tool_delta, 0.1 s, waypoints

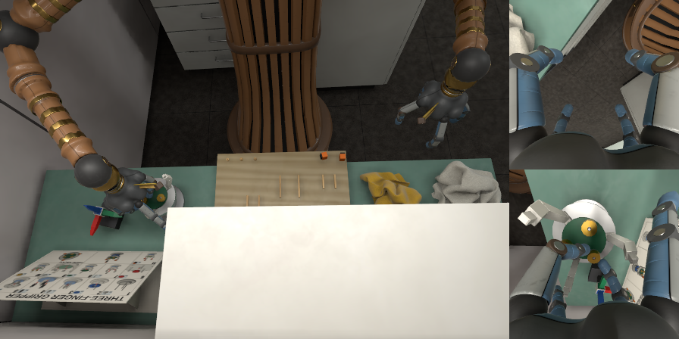R -463 989 263, 0 100 0, -70 0 -71, 28, tips 0 -24 178, 132 0 169, 1 24 178, -130 0 170. L 456 1016 515, 0 100 0, -100 0 2, 150, tips 0 85 179, 85 0 179, 0 -84 179, -84 0 179. Base. Camera 1125, -10 94 34, 99 10 0

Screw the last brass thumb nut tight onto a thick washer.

R500500500500500452501t500499501i513500490m499500500r486500489 L500499501500500500499t500500500i500500500m500500500r500500500 B500500500
